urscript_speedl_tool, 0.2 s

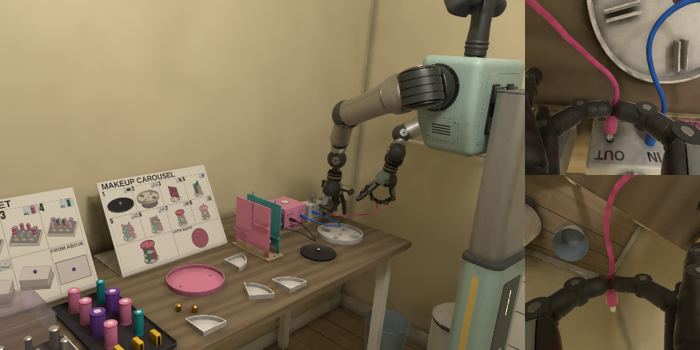R 526 625 1905, -20 98 7, -96 -21 18, 1, tips 0 -13 129, 23 84 143, 0 6 130, -23 77 145. L 315 660 1837, -3 100 1, -70 -2 -72, 0, tips 0 10 129, 23 -77 145, 0 -8 131, -23 -78 145. Base. Camera 1492, 2 27 96, 100 -6 0

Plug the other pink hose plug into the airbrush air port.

speedl(in_tool([0.000, 0.002, -0.001, 0.00, 0.00, 0.00]), a=5) # right
rq_move(255) # right
set_thumb([0.000, 0.000, 0.000]) # right
set_index([0.000, 0.000, 0.000]) # right
set_middle([0.000, 0.000, 0.000]) # right
set_ring([0.000, 0.000, 0.000]) # right
speedl(in_tool([-0.024, 0.000, -0.001, 0.00, 0.00, 0.00]), a=5) # left
rq_move(255) # left
set_thumb([0.000, 0.000, 0.000]) # left
set_index([0.000, 0.000, 0.000]) # left
set_middle([0.000, 0.000, 0.000]) # left
set_ring([0.000, 0.000, 0.000]) # left
set_base([0.000, 0.000, 0.00])
